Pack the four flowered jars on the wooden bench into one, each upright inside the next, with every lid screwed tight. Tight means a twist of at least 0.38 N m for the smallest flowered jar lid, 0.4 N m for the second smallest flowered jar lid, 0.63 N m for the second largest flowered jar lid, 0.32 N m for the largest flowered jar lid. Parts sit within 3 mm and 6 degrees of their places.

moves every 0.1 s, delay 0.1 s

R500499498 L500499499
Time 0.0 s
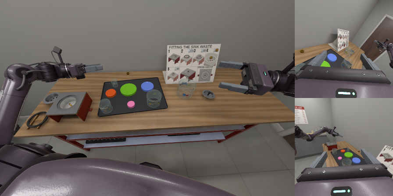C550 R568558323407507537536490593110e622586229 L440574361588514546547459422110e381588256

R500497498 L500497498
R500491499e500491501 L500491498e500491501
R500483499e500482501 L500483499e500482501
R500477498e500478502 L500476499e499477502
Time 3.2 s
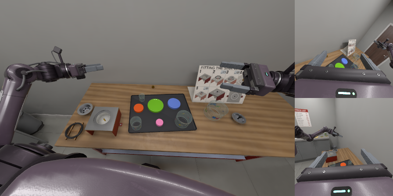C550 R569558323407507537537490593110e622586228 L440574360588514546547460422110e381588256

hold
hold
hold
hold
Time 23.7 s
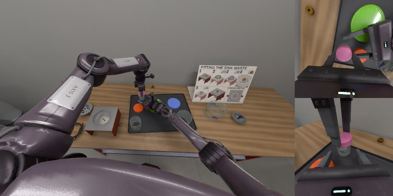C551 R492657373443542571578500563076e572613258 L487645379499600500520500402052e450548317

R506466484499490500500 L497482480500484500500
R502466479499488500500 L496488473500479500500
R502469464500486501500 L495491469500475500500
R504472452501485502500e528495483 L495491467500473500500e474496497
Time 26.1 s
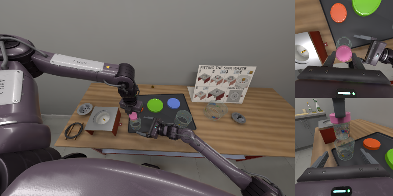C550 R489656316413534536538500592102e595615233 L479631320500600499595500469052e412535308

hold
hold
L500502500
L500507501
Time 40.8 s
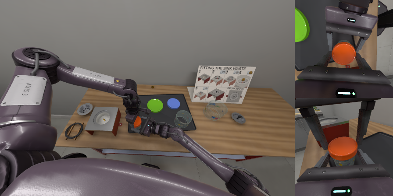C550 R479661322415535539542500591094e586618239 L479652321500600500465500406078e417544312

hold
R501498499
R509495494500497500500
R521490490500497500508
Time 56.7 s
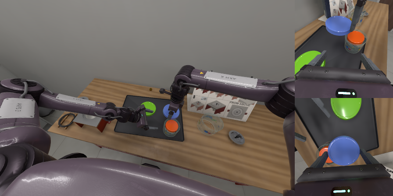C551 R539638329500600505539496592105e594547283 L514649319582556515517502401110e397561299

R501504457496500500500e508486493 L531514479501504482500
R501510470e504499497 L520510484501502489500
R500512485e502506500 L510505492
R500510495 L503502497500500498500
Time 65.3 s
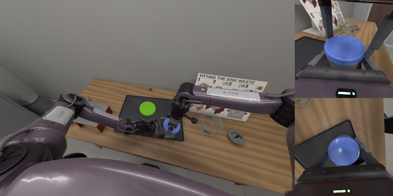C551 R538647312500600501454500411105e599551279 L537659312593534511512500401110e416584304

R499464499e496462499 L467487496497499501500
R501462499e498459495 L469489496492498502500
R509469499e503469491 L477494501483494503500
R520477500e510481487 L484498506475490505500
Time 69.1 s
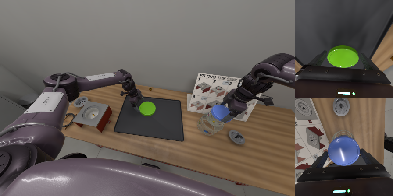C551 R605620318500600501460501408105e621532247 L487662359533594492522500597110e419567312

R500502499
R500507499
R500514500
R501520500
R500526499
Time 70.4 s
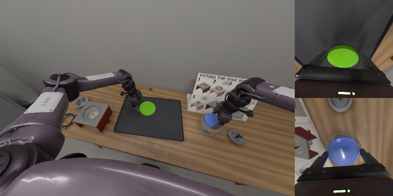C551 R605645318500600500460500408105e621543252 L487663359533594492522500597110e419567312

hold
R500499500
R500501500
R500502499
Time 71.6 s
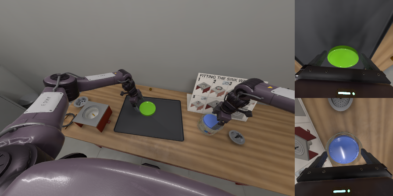C551 R605646318500600500460500408110e621544253 L487662359533594492522500597110e419567312

R497492499501499500500 L499495499
R493485501502499500500 L498492499
R479489508505499500500 L498497499
R463498515508497501500 L499505499
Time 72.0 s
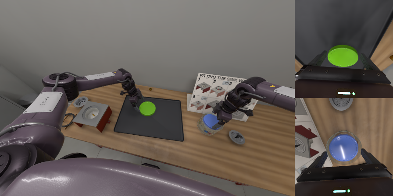C551 R604643319500600502461501408110e621543251 L486661359533594492522500597110e418566312

R451504520510496502500e493503514
R444507523511495504500e489505520 L499502499
R442510522508494506500e486508524
R442511520504495508500e482511528
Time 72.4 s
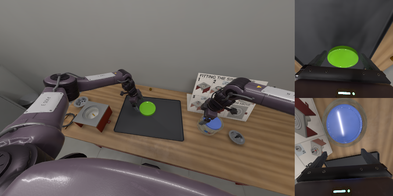C551 R581645329494598517467514407110e617545259 L486663359533594492523500597110e419567312

R442511520501495509500e478512531
R441511519498495510500
R441512519496495510500
R442512518496496509500
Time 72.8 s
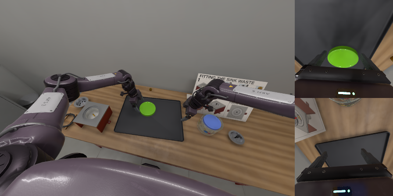C551 R559651337482597516472511405110e609550270 L486664359533594492522500597110e419567312

R442511518497497507500
R444510518498497506500e456515530
R445510518498498505500e452513526
R448510518499499503500
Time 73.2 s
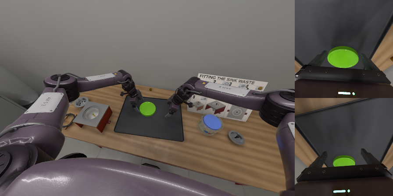C551 R533656346470595509477502403110e593557283 L486663359533594492523500597110e419567311

R457508515
R469507510500500501500
R485507505
R497508500
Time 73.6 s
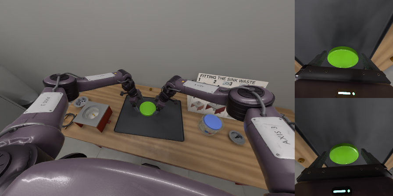C551 R514660353467594507478499402110e575562289 L487663359533594492522500597110e420567311

hold
R501501498
hold
L500499499
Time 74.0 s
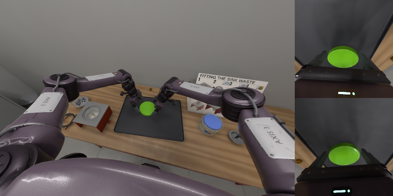C551 R512662353466594507478500403110e572564290 L487663359533594492523500597110e419567311

hold
hold
R502499498 L502498498
R503498498
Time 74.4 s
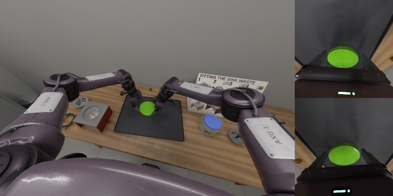C551 R512662353467594507478500403110e573564290 L487663359533594492522500597110e420567311

L502498498
R501499498
hold
hold
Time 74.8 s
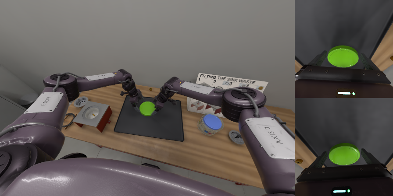C551 R513662353467594507478500403110e573564290 L487662359533594492522500597110e420567312

R502504498 L500504499501500500500
R502509498500500500497 L500509499501500500497
R502512499 L501512498
R501511499 L501511498
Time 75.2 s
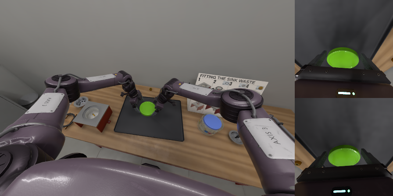C551 R513665353466594507478500403110e572565290 L487665359533594493522500597110e420568311

R501509498 L501508498
R501505498 L500505499
R501502498
L501500498
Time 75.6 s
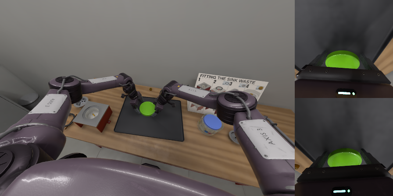C551 R513669353467594507478500403107e571568289 L487669359533594493522500597107e421570311

L501499498
R501499498501500500497 L500499498500500500497
hold
R501499498500500500497
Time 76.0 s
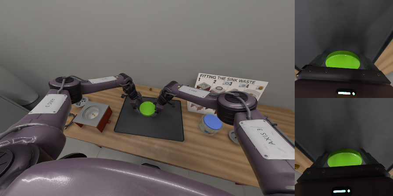C551 R513669353467594508478500403104e571568289 L487669359533594493523500597107e421570311

L501499499
R500499498500500500497 L501499499500500500497
hold
R501499499500500500497 L500499498500500500497
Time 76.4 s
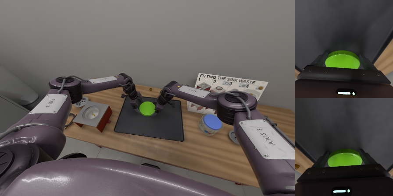C551 R513669353467594508478500403098e571568289 L487669359534594492523500597101e422570311

hold
R501499498500500500497 L501499498500500500497
R501499498500500500497
R501499498500500500497 L501499499501500501497
R501499498500500500497 L500499499501500501497
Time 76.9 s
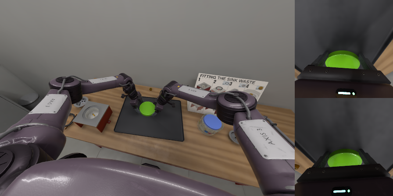C551 R513669353467594508478500402097e571568290 L487669359534594492522500597099e422570311

R500499498500501500497 L500499499500500500497
R500499498500500500497 L500499499500500500497
R500499498500500500497 L501499498500500500497
R501497498500500500497 L501497498500500500497
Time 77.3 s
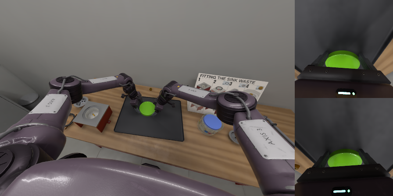C551 R513669353467594508478500403096e571568290 L487669359533594493523500597099e422570311

R502489498500500501497 L502489498500500500497
R504480498500500501497 L505479497500500500497
R514471495500500500497 L514471494500500500497
R524465492500500500497e526476496 L525466491500500500497
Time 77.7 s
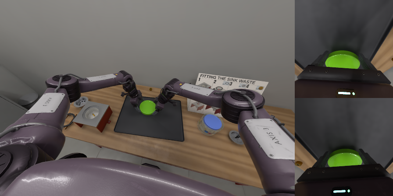C551 R515663353467594508478500403096e574565289 L488663359533594492522500597099e421568311

R532462490500500500497 L532462490500500500497
R535462489500500500497 L536461488500500499497e514486507
R534464489500500501497 L535464488500500499497e516486507
R530468490499500501497 L531468489500501500497e518489506
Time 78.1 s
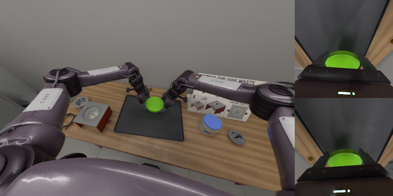C551 R530645349467594508478501403095e592552283 L504645354533594493522500598098e424561314

R522475493499500500497 L524476492500501500497e516491504
R515483495500500500497 L516484494500500499497
R506491497 L508492496500500499497
R501497499500500501497 L502497498500501499497
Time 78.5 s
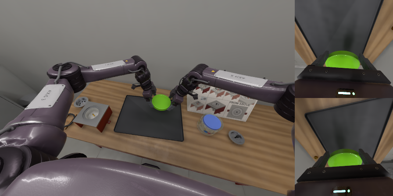C551 R537638346467594508478501402095e597548280 L511638352533594493522500598098e428558316

L500499499500501499497
R498500500500500500497 L500500498500500500497
L500500498500500500497
L500500498500501499497 B500499499
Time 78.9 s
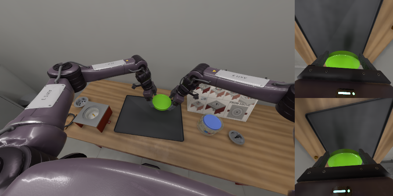C551 R538638346467594508478500402095e598547279 L511638352533594493522500598098e428558316

R499499499500501501497 L500500498500501499497 B500492490
R499499499 L501500498500500500497 B500480475
R503500499500500501497 L505500497500500500497 B500467459
R507500498500500501497 B500456446
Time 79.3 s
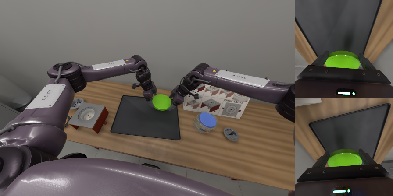C551 R539638346468594508478500402095e599547281 L513638352534594492522500598097e428558314

R506500498500501501497 L508500497501501501497 B499448437
B499447435
B499450439
R493497498500500500497 L495499497500500499497 B499458448
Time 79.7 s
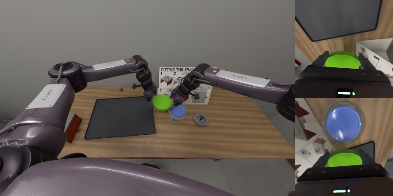C551 R537638346467594508478500403095e596547279 L510638352532595493522500598097e426558315

R492498499500500500497 B499468461
R491499501500500500497 B500482476
hold
hold
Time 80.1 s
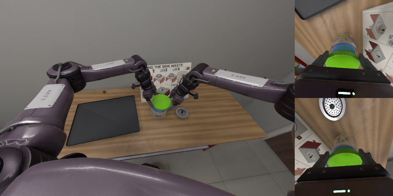C550 R536638347467594508478500402095e594547281 L509638353532594493522500598097e425558316

L497501500500501498497
R499499499 L501500498
R503499498500500501497
R503499498
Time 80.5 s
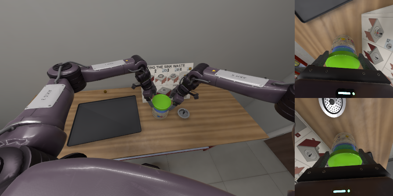C551 R538638346468594507478500402095e599547279 L511638352533594492522500598097e429558315

L503500497501501500497
L500500498501501500497
L499500499500501499497
L500500499500501499497
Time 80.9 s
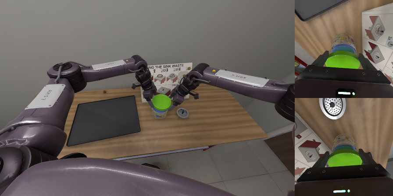C551 R538638346467594507478500402095e597547280 L511638352533594492522500598097e428558316

R499502498500500500500 L499502498500500500497
R497509498 L497509498
R496514498 L496514499
R497513499 L497513499501501500500
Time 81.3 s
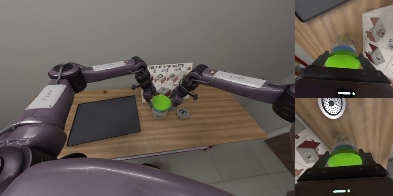C551 R537641346467594507478500402095e596549280 L510641352533594492522500598097e428560315

R499509499 L499509499
R500504498500501500500 L500504499500500500497
L500500498500500500497
R500499498500500500497 L500499498500500500497
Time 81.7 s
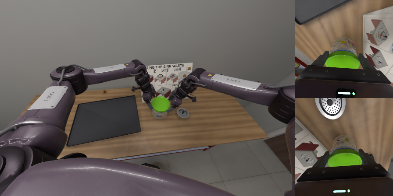C551 R537644346467594508477500403095e596551280 L510644352532594492523500597097e428561315

R500499499500500500497 L500499499500500500497
R500499499500500500497 L500499499500500500497
L500499499500500500497
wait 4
L499500499
hold
hold
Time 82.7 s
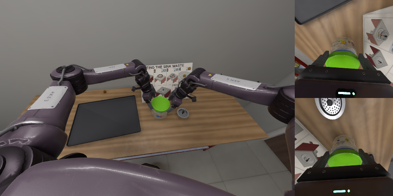C551 R537644346467594508477500403095e596551280 L510644352532594492523500597097e428561315

L499499498500500500497
hold
R500499499500500500497 L499499498500500500497
R500499499500500500497 L500499499500500500497
R500499499501500500497 L500499499500500500497
R500499499501500500497 L500499498500500500497
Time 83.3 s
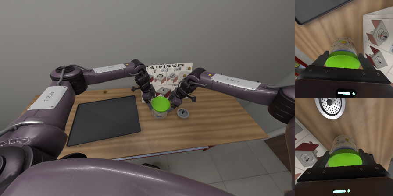C551 R537644346467594507477500403094e596551281 L510644352533594492523500597096e428561315

R500499498500500500497 L500499498500500500497
R500499498500500500497 L500500498500500500497
R500499499500500500497 L500500499500500500497
L500499499500500500497
R500499499500500500497 L500499499500500500497
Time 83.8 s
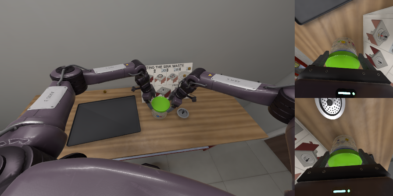C551 R537644346467594508477500403094e596551281 L510644352533594492523500597096e428561315

hold
R500501498 L500501498500500500497
R501503498 L501503498
R501505498 L501505498
R500505499 L500505498
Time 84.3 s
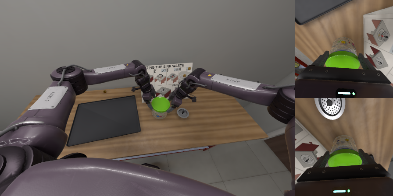C551 R537645346467594507477500403094e596552281 L510645352533594492523500597096e429562315

R500505499 L500505499
R500505499 L500505499
R499505498501500500497 L500505498500500500497
R500504498 L500504498
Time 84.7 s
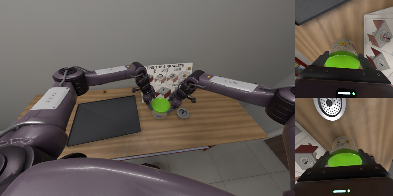C551 R537648346467594507477500403094e596553281 L510648352533594492523500597096e429563315

R500503498500500500497 L500503498
L500501498500500500497
hold
R499500499500500500497
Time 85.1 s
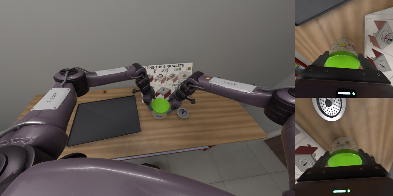C551 R537649346467594508477500403094e596554281 L510649352533594492523500597096e429563315

hold
hold
L500499499500500500497
R500499499500500500516 L500499499500500500514
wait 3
L499500499
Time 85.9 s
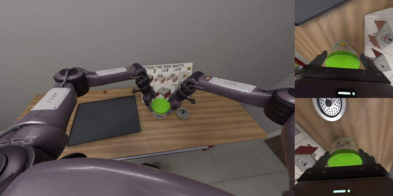C551 R537649346467594508477500403094e596554281 L510649352533594492522500597110e429563315

hold
R500498498 L499498499
R502490498 L498490499
R507481497501500499497 L498482499500500501497
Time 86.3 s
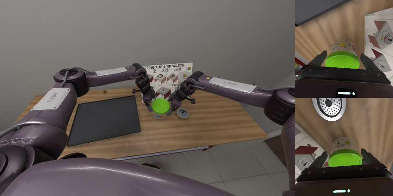C551 R537649346467594508477500403110e596554281 L510649352533594492523500597110e429563315

R520480495506501493500 L504483497501499505500
R534484494511502487500e518482486 L513489495502497510500
R551486492514503482497e521479481 L524497492503495516500e554486509
R562487490516504479500e523482477 L530502491503495521497e574481503
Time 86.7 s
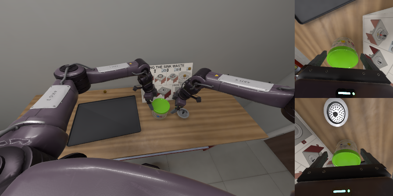C551 R549641345481596520476515404105e606545273 L514643352523597495519501598107e441558317

R562489488512504482497e522489476 L527502493503496518500e571484497
R554491488507502488500e519492477 L520500495503497511497e551489494
R538493491503501493500 L508501497502498505500e527495495
R523495494 L499500498
